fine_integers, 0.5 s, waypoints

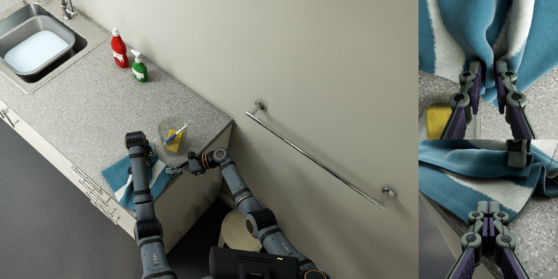R 626 190 19, -2 93 -38, 100 2 0, 0. L 667 289 45, 16 -7 -98, 38 92 0, 15. Camera -105 162 1505, 50 -8 -86, -9 -100 5
62619,18960,1945,-14710,-15016,-9897,0,66727,28852,4531,5780,29115,-542,1502

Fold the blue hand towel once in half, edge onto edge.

62644,18953,1726,-14739,-15011,-9838,0,67359,30881,4185,5771,29109,-519,1502
